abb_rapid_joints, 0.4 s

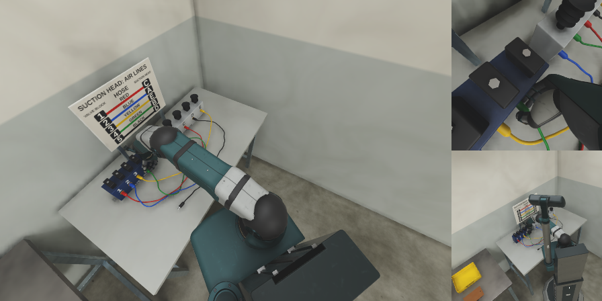R joints -27 76 61 35 83, 625 324 56, -24 55 -80, 52 -63 -58, 19, tips 15 31 124, 23 66 125, 6 64 124. Torso joints 815. Base. Head -27 56. Camera 4 141 935, 50 -26 -83, -46 -89 0
MoveAbsJ [-26.7,76.4,60.8,34.8,82.8], vmax, fine, tool0;
g_MoveTo 19.4;
Set_thumb [15.1,31.1,123.7];
Set_index [22.5,66.4,125.3];
Set_middle [5.6,64.5,124.5];
Set_torso [815.2];
Set_base [0.0,0.0,0.0];
Set_head [-27.2,55.6];

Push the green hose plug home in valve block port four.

MoveAbsJ [-27.1,73.4,68.4,31.3,100.2], vmax, fine, tool0;
g_MoveTo 23.3;
Set_thumb [15.0,27.3,124.6];
Set_index [23.5,65.7,125.3];
Set_middle [6.6,66.0,125.5];
Set_base [-0.1,0.0,0.0];
